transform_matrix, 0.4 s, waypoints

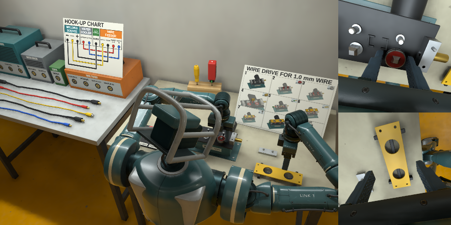R 347 -345 117, 0 0 -100, -100 2 0, 77. L 412 -61 91, 0 0 -100, -2 -100 0, 43. Base. Camera -533 -292 1045, 69 35 -63, 39 -92 -8
right matrix: -0.016 -1.000 -0.001 0.347 -1.000 0.016 -0.001 -0.345 0.001 0.001 -1.000 0.117; gripper: 0.077
left matrix: 1.000 -0.018 0.002 0.412 -0.018 -1.000 -0.001 -0.061 0.002 0.001 -1.000 0.091; gripper: 0.043
base: 0.000 0.000 0.000

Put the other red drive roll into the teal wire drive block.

right matrix: -0.016 -1.000 -0.001 0.346 -1.000 0.016 -0.001 -0.345 0.001 0.001 -1.000 0.117
left matrix: 1.000 -0.019 0.003 0.414 -0.019 -1.000 -0.002 -0.024 0.003 0.002 -1.000 0.129
